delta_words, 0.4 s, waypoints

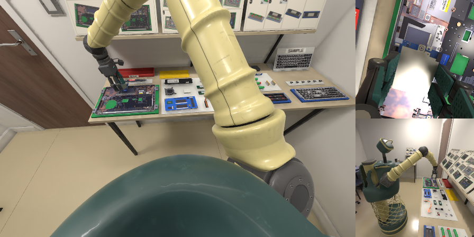R -364 473 606, 11 99 0, 8 -1 -100, 55. Base. Head -27 54. Camera 540, 0 81 59, 100 0 0

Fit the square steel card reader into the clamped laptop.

R left 76 down 10 near 3 tipaway 0 close 9 B500500500
